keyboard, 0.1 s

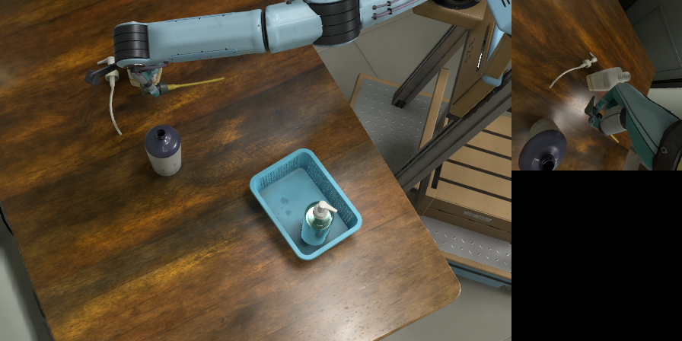R -190 1427 824, 33 92 -23, -39 35 85, 0, tips 15 37 124, 16 57 125, 7 45 64, -10 42 57, -22 42 52. Camera 1591, 2 91 40, 100 -3 0

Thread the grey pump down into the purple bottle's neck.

> a8 r13 s3 k3 q1 j3
